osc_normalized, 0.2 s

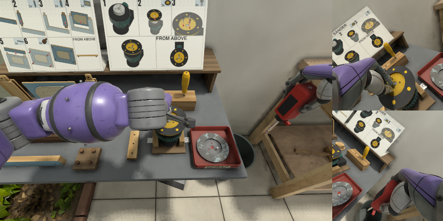R 415 -348 268, 0 0 -100, 98 21 0, 35, tips 15 21 124, 22 71 125, 4 72 125, -13 65 121. L 430 6 168, 7 -1 -100, -99 12 -7, 0, tips 14 -41 125, 24 -55 126, 6 -56 126, -10 -40 63. Base. Head 0 50. Camera 140 0 561, 64 0 -77, 0 -100 0

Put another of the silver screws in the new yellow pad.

[0.000, 0.000, 0.000, 0.000, 0.000, 0.000, 0.57, 0.000, 0.000, 0.000, 0.000, 0.000, 0.000, 0.000, 0.000, 0.000, 0.001, -0.011, -0.002, -0.013, -0.002, -0.017, 0.000, 0.000, 0.000, 1.00, 0.000, 0.000, 0.000, 0.000, 0.000, 0.000, 0.000, 0.000, 0.000, 0.000, 0.000, 0.000, 0.000, 0.000, 0.000, 0.000, 0.000]
